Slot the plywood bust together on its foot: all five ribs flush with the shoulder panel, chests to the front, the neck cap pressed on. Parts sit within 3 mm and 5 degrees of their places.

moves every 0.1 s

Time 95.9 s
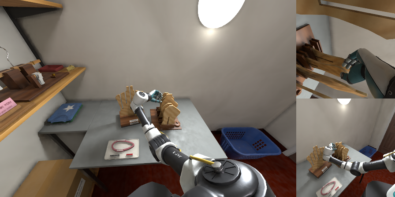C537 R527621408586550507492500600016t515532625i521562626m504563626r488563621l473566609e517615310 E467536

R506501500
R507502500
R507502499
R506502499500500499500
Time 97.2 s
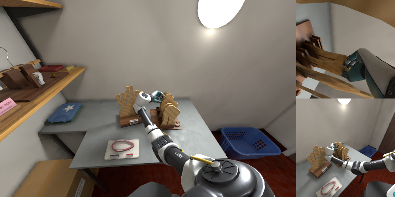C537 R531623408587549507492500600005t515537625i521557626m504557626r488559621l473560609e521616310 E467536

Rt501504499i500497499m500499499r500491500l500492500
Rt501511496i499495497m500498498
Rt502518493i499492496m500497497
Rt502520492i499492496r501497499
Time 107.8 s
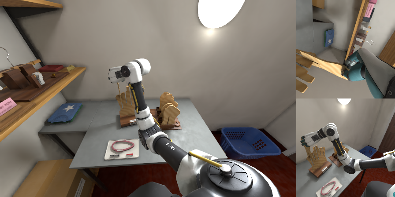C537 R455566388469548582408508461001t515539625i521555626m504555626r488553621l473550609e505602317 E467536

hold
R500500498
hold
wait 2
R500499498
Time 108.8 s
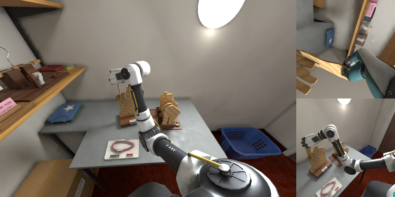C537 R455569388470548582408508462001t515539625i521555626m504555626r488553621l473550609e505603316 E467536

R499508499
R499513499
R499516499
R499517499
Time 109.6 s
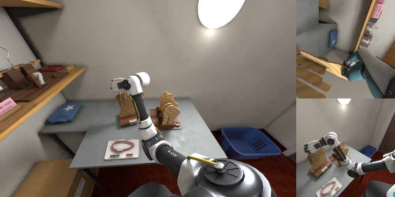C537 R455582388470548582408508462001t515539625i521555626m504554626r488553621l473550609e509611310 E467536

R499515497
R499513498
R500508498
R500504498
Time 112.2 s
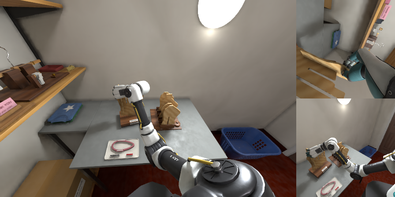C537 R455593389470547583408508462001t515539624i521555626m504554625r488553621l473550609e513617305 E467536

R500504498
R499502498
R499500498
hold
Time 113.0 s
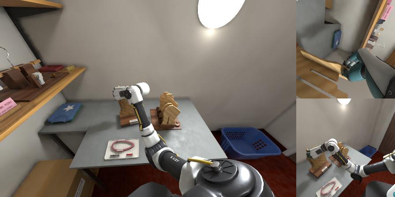C537 R455595389470547583408508462001t515539625i521555626m504554625r488553621l473550609e513618304 E467536

R499506499
R500511499
R500512499
R500514499
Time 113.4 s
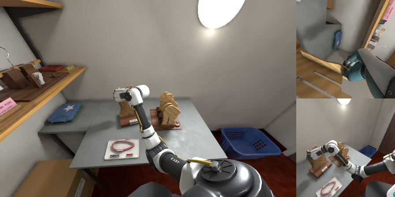C537 R455600389470547583408508462001t515539625i521555626m504554625r488553621l473550609e514619303 E467536

R499515499
R499514499
R500513499
R500510499
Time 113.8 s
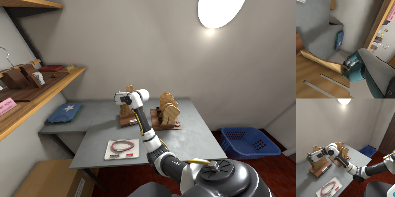C537 R455606390470547583408508462001t515539625i521555626m504554625r488553621l473550609e516622300 E467536

R500508499
R500506499
R500505499
R500503498
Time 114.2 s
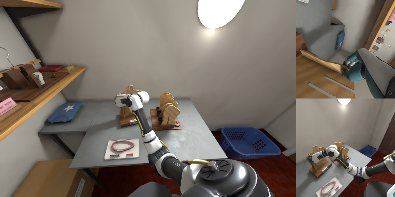C537 R455610390470547583408508462001t515539625i521555626m504554625r488553621l473550609e517623299 E467536

R499501498
hold
hold
hold
R500500499
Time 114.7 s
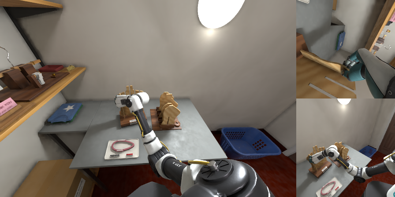C537 R454611390470547583408508462001t515539625i521555626m504554625r488553621l473550609e517623298 E467536

R500501499
R499502499
hold
R499502500
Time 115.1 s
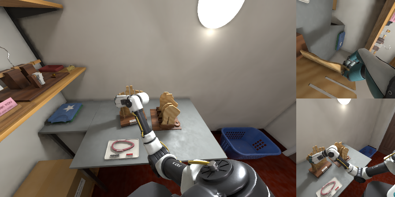C537 R454611390470547583408508462001t514539625i521555626m504554625r488553621l473550609e517623299 E467536

R500502500
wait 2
R500500499t502517494i499488496r500498499
R500499499t501513496i499491497m501497499r500499499
R500499499t500504499i500497499m500499500r500499500
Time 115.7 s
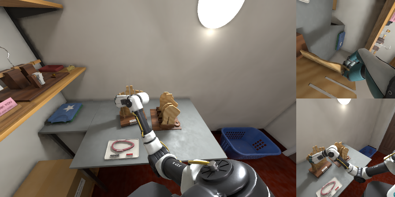C537 R454611390470547583408508462001t514539625i522555626m504554625r488553621l473550609e517623299 E467536

R500499499t500499500i500501500m500501500r500501500l500501500
Rt500497500i500504500m499503500r500503500l500504500
Rt500496500i500505500m500505500r500505500l499505500
Rt501489499i500512499m500511500r500509500l500515500
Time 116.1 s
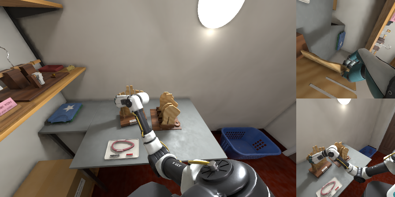C537 R454611390470547583408508462008t514535625i521558626m503557626r488556621l473553609e517623298 E467536

Rt501491499i500509499r500510500
Rr500508500l500509500
Rt500498500i499501500l500506500
hold
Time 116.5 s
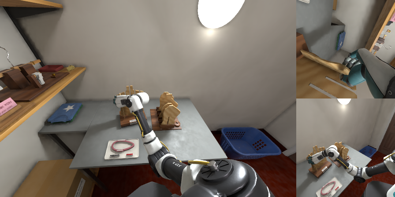C537 R454611390470547583408508462025t515527624i521567625m503566626r487565621l473566609e517623298 E467536

R500497497r500501500
R502494492t500501500
R504490486
R509486480500501500500
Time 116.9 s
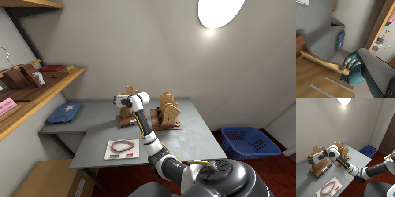C537 R455609387470547583408508462025t515527624i521567625m503566626r487567621l473569609e517624297 E467536

R514484476500502500500t500501500m501499500
R520485479499504501500i500499500
R522489486499506501500
R515493494
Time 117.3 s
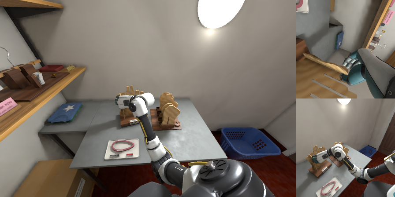C537 R463604380474547584406507467023t515528624i521566625m504566626r487567621l473569609e521627294 E467536

R506497498500502500500
R500498499
hold
hold
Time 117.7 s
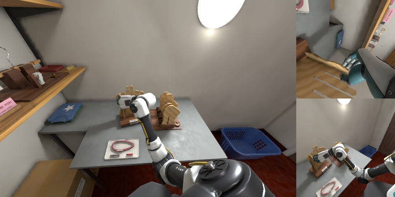C537 R465603380476547585405506469023t515528624i521566625m504566626r487567621l473569609e522627293 E467536

R515497499499505501500r500499500l500499500
R531496501498510502500t500501500m500499500
R540496502498512503500i500499500
R538495504499512503500r500499500l500499500
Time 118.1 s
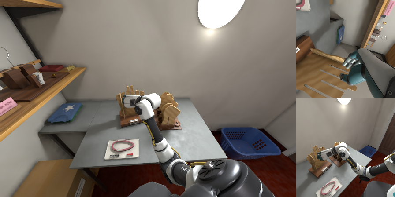C537 R475603381484549586402503480022t515529624i521566625m504565626r487566621l473568609e532628294 E467536

R534496504499513502500t500504499i500497499m500498499
R528496504499514501500t501500500i501500500m500499500l500499500
R524498502499515501500t500500501i501500500
R520500501500515501500
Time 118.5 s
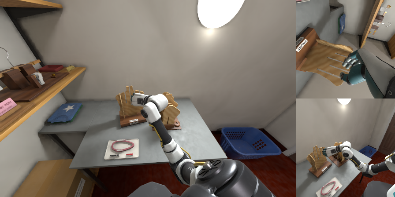C537 R488602383499550587400501499019t515530624i521564625m504564625r487565621l473567609e542628293 E467536

R517502500500516500500
R515502500500517499500r500499500
R514502500500517499500t500500499i500499500
R514502501500517500500
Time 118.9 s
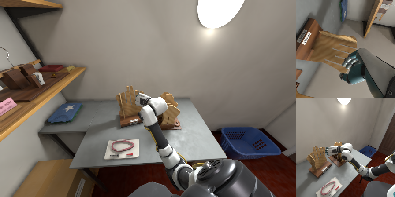C537 R496603383519550584402500522020t515530625i522564625m504564626r488565621l473567609e536631289 E467536

R514502501500517500500
R515502500500516500500l500499500
R515503500500516499500
R515504501500517499500t500501500
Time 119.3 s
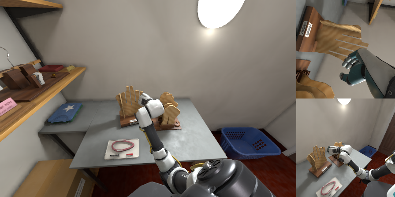C537 R504605384538551577410500544019t515529624i521563625m504564626r488564621l473566609e529631285 E467536

R514503502501517499500
R514502502501517500500t500500501
R515502502500517500500t500500501
R514503502500516500500
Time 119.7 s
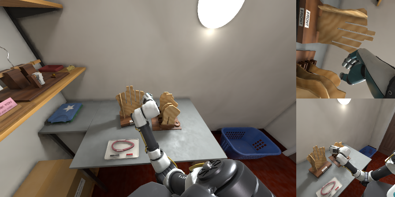C537 R511607385556551566423500564019t515530625i521563625m504564626r488564621l473566609e525631284 E467536

R511504502500516499500t500501500
R509504501500517499500r500499500
R506505502500517500500
R505506503501516500500
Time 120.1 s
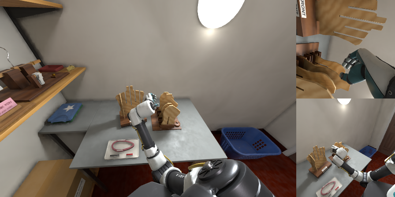C537 R516610385570551551441501580019t515530625i521563625m504564626r488564621l473566609e521630286 E467536

R504506503501516500500m500499500
R505507503500516500500i500499501l500499500
R504507503500517500500
R504507504500517499500i500499500
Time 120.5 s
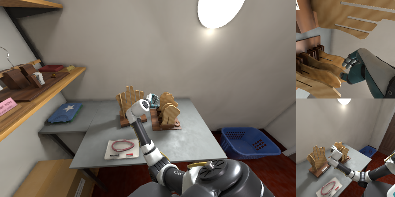C537 R518613387580551533461500592018t515530625i521563626m504563626r488563621l473566609e517628289 E467536

R505506503500516499500
R507506503500516500500t500501500
R509506503500514500500
R509506503500512500500
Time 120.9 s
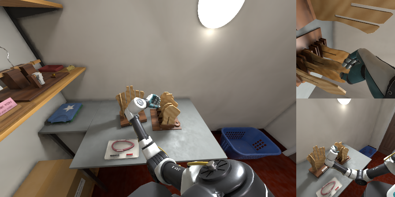C537 R521616388585550515483501599017t515531625i521562625m504563626r488563621l473565609e516625294 E467536

R507505501500509500500
R505502500500506500500
R502500499500503500500
hold
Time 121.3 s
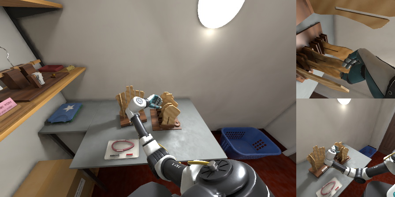C537 R524618388586550506492501600016t515531625i521562625m504563626r488563621l473565609e516623297 E467536

hold
hold
R505501498
R510503497501500500500
R513504496
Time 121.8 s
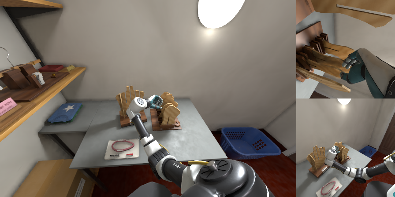C537 R526619388586550506493501600016t515531625i521562625m504563626r488563621l473565609e518624296 E467536

R511503497
R507501498500500499500
hold
hold
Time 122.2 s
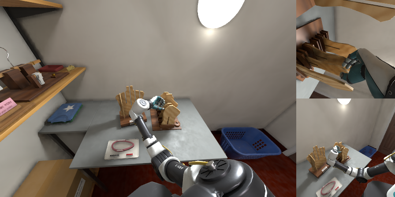C537 R529621387587550506493500600016t515531625i521562625m504563626r488563621l473565609e521625296 E467536

hold
R502501499
R505503500
R508505500
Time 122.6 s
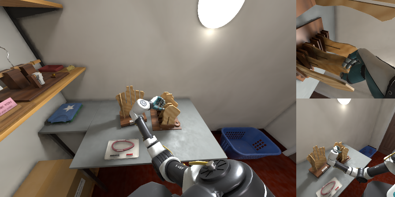C537 R529621388587550506493500600016t515531625i521562625m504563626r488563621l473565609e522626296 E467536

R507505499
R504503499
R501499499
hold
Rt500506500i500495500m499495500r500496500l500495500
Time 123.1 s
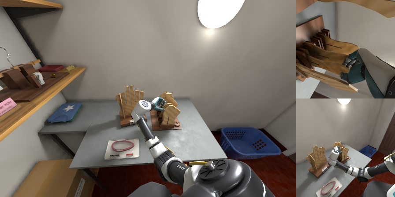C537 R532623388587550506493500600016t515531625i521562625m504563626r488563621l473565609e524626295 E467536

hold
Rt500506500i500495500m500494500r500496500l500494500
Rt500506500i500494500m500494500r500496500l500494500
Rt500506500i500495500m500494500r500496500l500494500
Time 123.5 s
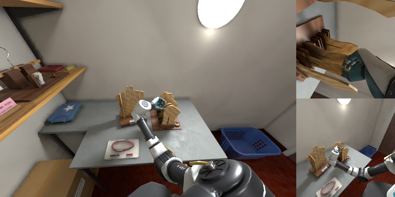C537 R532623388587550506493500600005t515537625i522557626m504557626r488559621l473559610e524626295 E467536

Rt500501499m500499499r500496500l500494500
Rt500510496i499497498m500498498r500493500l500495500
R500499498500500501500t501516494i499494497m501497498
Rt502521492i499492496m501495498r500498499
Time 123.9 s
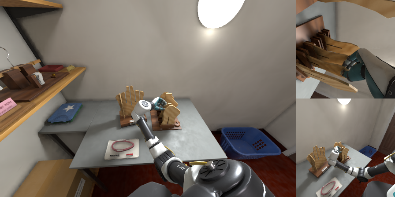C537 R532623388586550506493500600002t515538625i521555625m504555625r487554622l473552610e524626295 E467536

Rr501496498
hold
Rr501497499
hold
Rr500496498
R499496499
R499492499
